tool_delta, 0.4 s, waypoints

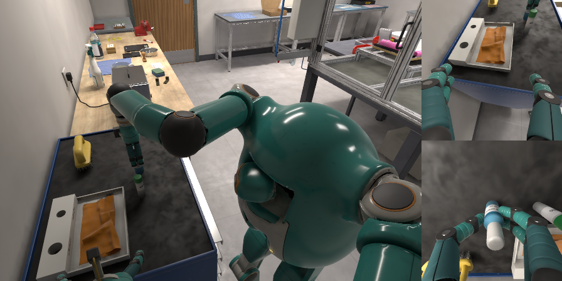R -256 552 643, 1 100 0, 34 0 -94, 20, tips 0 -18 144, 12 19 146, -12 20 146. L -224 514 252, -43 61 67, 88 11 46, 126, tips 0 75 145, 12 -74 146, -12 -74 147. Base. Camera 619, -1 60 80, 100 1 0

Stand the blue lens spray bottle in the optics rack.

R499499484499499500485t500516493i500487495m500487495 L500500500500499500500t500500500i500501500m500500499 B500500500
